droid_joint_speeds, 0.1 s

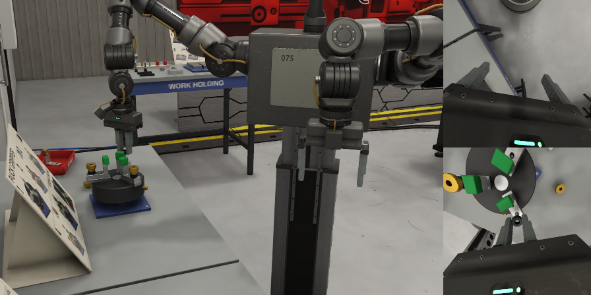R joints 1 127 -48 136 -34 -1 -52, 214 -541 150, 0 0 -100, -16 -99 0, 20. L joints 111 11 -100 90 -84 20 169, 534 87 256, 0 0 -100, 0 100 0, 110. Torso joints 797. Base. Camera 1514 97 651, -92 -23 -33, -25 97 1

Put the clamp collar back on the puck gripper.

[-0.05, -0.04, 0.05, -0.02, -0.02, -0.02, 0.02, 1.00, 0.00, -0.01, 0.00, -0.01, 0.00, 0.00, -0.01, 0.00, 0.000, 0.000, 0.000, 0.00]
